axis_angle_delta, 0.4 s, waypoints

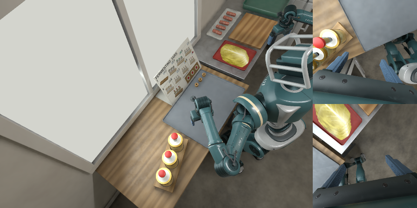R 379 -335 286, 0 0 -100, -17 -99 0, 110. L 171 408 293, 0 0 -100, -25 -97 0, 88. Base. Camera -214 710 1400, 49 -11 -87, -49 -86 -16

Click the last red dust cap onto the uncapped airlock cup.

done
